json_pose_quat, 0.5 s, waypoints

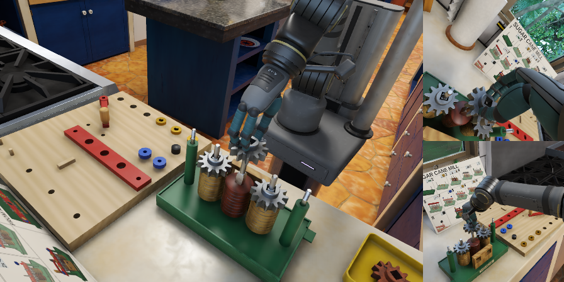R 518 94 204, 2 -1 -100, 100 -6 2, 23, tips 13 18 105, 18 54 106, 4 53 106. Base. Camera 846 267 471, -63 -48 -61, -67 74 11
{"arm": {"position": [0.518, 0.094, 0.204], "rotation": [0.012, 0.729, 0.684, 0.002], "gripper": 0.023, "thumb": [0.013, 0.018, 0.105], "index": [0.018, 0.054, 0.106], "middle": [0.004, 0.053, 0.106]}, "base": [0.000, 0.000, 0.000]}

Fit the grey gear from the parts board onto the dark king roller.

{"arm": {"position": [0.518, 0.095, 0.189], "gripper": 0.008, "thumb": [0.014, 0.038, 0.099], "index": [0.017, 0.041, 0.102], "middle": [0.004, 0.046, 0.103]}}
